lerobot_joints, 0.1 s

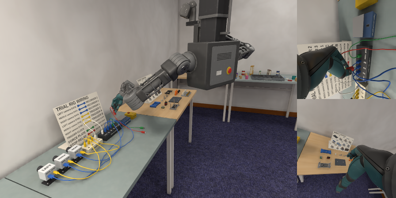R joints 111 89 -73 130 -90 91 -140, 399 -352 552, 0 0 -100, 100 0 0, 96, tips 15 -12 123, 21 106 124, 4 106 125, -13 107 122. L joints 28 48 -37 97 16 -94 10, 514 449 176, -34 64 -69, -92 -8 39, 1, tips 19 -35 124, 16 -57 126, 7 -45 62, -10 -43 56. Torso joints 497. Base. Camera -694 1004 681, 77 -56 -30, -60 -80 -4
{"right_j1.pos": 111.3, "right_j2.pos": 89.2, "right_j3.pos": -73.4, "right_j4.pos": 129.8, "right_j5.pos": -89.6, "right_j6.pos": 90.8, "right_j7.pos": -139.5, "right_grip.pos": 100, "right_thumb_x.pos": 14.9, "right_thumb_y.pos": -12.1, "right_thumb_z.pos": 123.1, "right_index_x.pos": 21.1, "right_index_y.pos": 105.7, "right_index_z.pos": 124.2, "right_middle_x.pos": 3.9, "right_middle_y.pos": 106.3, "right_middle_z.pos": 125.3, "right_ring_x.pos": -12.5, "right_ring_y.pos": 106.7, "right_ring_z.pos": 121.6, "left_j1.pos": 27.9, "left_j2.pos": 48.5, "left_j3.pos": -36.9, "left_j4.pos": 97.3, "left_j5.pos": 15.6, "left_j6.pos": -94.0, "left_j7.pos": 10.0, "left_grip.pos": 1, "left_thumb_x.pos": 18.6, "left_thumb_y.pos": -35.0, "left_thumb_z.pos": 124.3, "left_index_x.pos": 15.9, "left_index_y.pos": -57.0, "left_index_z.pos": 125.6, "left_middle_x.pos": 6.9, "left_middle_y.pos": -44.7, "left_middle_z.pos": 62.2, "left_ring_x.pos": -10.1, "left_ring_y.pos": -42.8, "left_ring_z.pos": 55.7, "t1.pos": 496.8, "forward.pos": 0.0, "left.pos": 0.0, "turn_left.pos": 0.0}

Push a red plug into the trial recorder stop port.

{"right_j1.pos": 111.3, "right_j2.pos": 89.2, "right_j3.pos": -73.4, "right_j4.pos": 129.8, "right_j5.pos": -89.6, "right_j6.pos": 90.8, "right_j7.pos": -139.5, "right_grip.pos": 100, "right_thumb_x.pos": 14.9, "right_thumb_y.pos": -12.0, "right_thumb_z.pos": 123.1, "right_index_x.pos": 21.1, "right_index_y.pos": 105.6, "right_index_z.pos": 124.3, "right_middle_x.pos": 3.9, "right_middle_y.pos": 106.3, "right_middle_z.pos": 125.3, "right_ring_x.pos": -12.6, "right_ring_y.pos": 106.7, "right_ring_z.pos": 121.6, "left_j1.pos": 30.2, "left_j2.pos": 41.2, "left_j3.pos": -40.6, "left_j4.pos": 89.2, "left_j5.pos": 3.1, "left_j6.pos": -94.9, "left_j7.pos": 20.9, "left_grip.pos": 0, "left_thumb_x.pos": 19.5, "left_thumb_y.pos": -52.3, "left_thumb_z.pos": 118.2, "left_index_x.pos": 19.1, "left_index_y.pos": -38.4, "left_index_z.pos": 117.8, "left_middle_x.pos": 6.8, "left_middle_y.pos": -44.7, "left_middle_z.pos": 62.1, "left_ring_x.pos": -10.0, "left_ring_y.pos": -42.1, "left_ring_z.pos": 56.3, "t1.pos": 496.8, "forward.pos": 0.0, "left.pos": 0.0, "turn_left.pos": 0.0}
